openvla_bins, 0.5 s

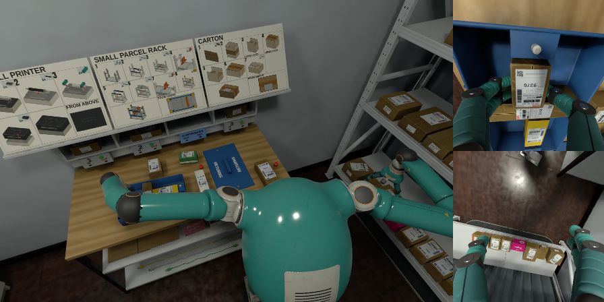R 749 182 1168, 3 67 74, -59 -58 55, 126, tips 0 -75 146, 12 74 147, -12 74 147. L -440 250 1178, 16 55 82, -26 -78 57, 43, tips 0 30 145, 12 -30 146, -12 -30 146. Base. Camera 1084, -3 -67 -74

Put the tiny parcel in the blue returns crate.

128 128 128 128 128 128 255 128 128 128 128 128 128 128 128 128 128 134 135 128 128 128 57 128 128 128 128 128 128 128 128 128 128 128 128
